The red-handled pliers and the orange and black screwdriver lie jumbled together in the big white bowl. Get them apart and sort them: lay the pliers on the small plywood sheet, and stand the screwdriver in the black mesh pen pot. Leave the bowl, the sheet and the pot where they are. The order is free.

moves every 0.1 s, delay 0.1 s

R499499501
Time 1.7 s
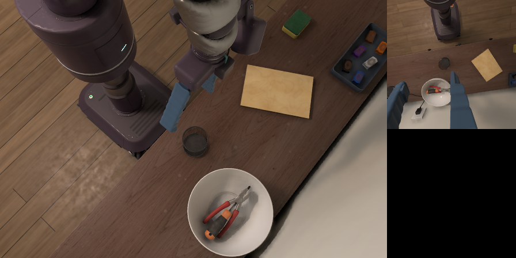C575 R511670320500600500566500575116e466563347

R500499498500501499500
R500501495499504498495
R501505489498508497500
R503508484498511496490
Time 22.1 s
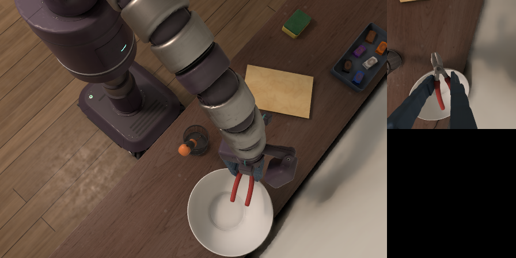C575 R549720277526595481592469475046e493607323

R514503541496481503500
R515502539496482502500
R515504540496481502500
R515504539496481503500
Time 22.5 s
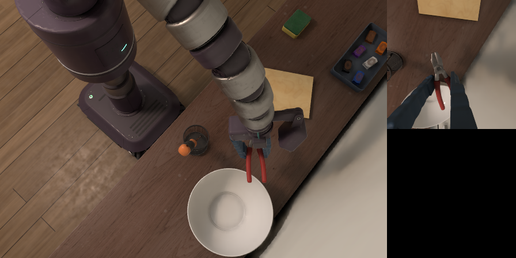C575 R556722295528594481596472503046e499605333

R515506540496482503500
R514507540495482503500
R514507540496481503500
R516507540496481503500
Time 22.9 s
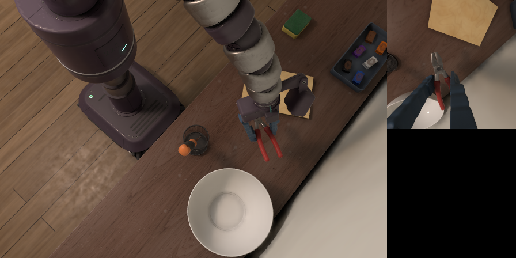C575 R563725312529594482592478531046e506605344

R516507539496482503500
R515508540496482503500
R514509540496482503500
R515509540496481503500
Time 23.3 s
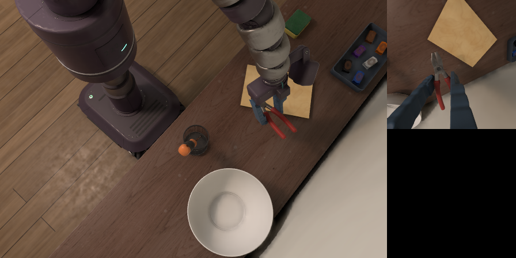C575 R570730329529594484581485557046e513608355

R515509540496481503500
R514512539497483502500
R514515537497485502500
R511519531497489501500
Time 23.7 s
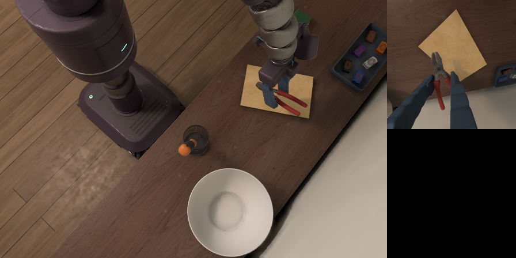C575 R577735346528595486563493578046e521613367

R508521524498493500500
R504519517500496499500
R501514510
R498507504500500500500
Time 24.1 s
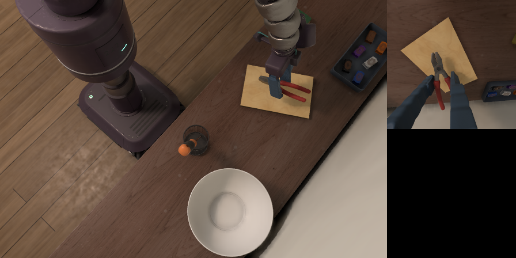C575 R583745358528595486553497585046e527621375

hold
hold
R498498499
hold
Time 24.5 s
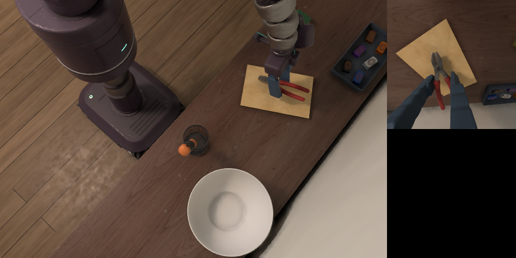C575 R583747359528595487553496585046e527622376

hold
hold
R499497499
hold
hold
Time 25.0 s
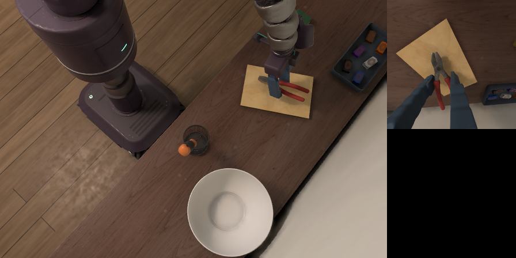C575 R583747358528595487553496585046e527623376

hold
R498503500
R498508500
R499510500
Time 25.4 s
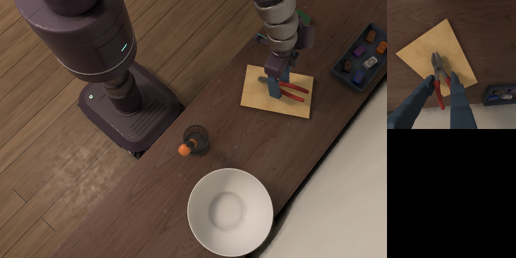C575 R582749359528595487553497585046e528623376

R500507499
R500505500
R499504500500500499515
hold
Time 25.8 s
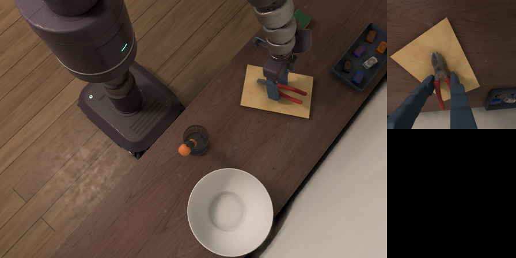C575 R583753359528595487553496585046e529627376

hold
hold
R499499500
hold
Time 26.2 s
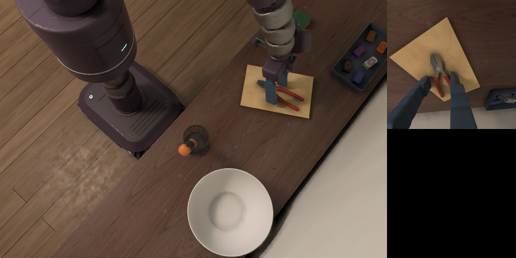C575 R582753358528595487553496585061e529628375

hold
hold
R499491501500500500506
R499482502500500500517
R496471503
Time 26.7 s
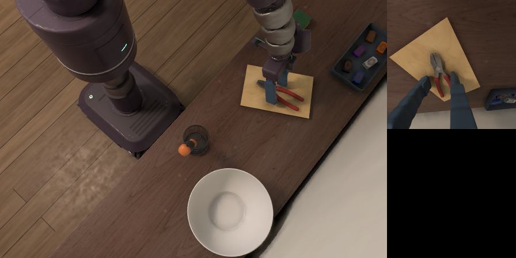C575 R583753358528595487553496585061e529627376

R492463504501500499514
R485458504502499499500
R480454504503499498506
R478459505503499499500
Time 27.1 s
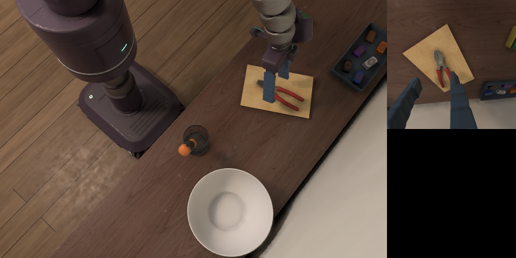C575 R579738360531594487552495585086e523614376

R482464504503499500503
R485474504503499501500
R490482502
R494490501
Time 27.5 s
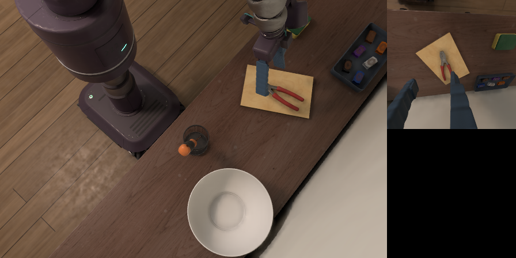C575 R572723362534594490551491586095e512600374

R498495501501500500500
hold
hold
hold
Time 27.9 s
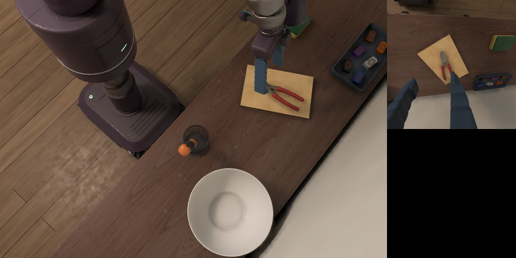C575 R571721362533594492551490586095e511598373

hold
hold
hold
hold
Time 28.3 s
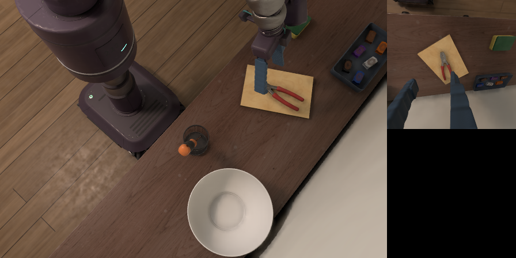C575 R571721362533594492551490586095e511598373

hold
hold
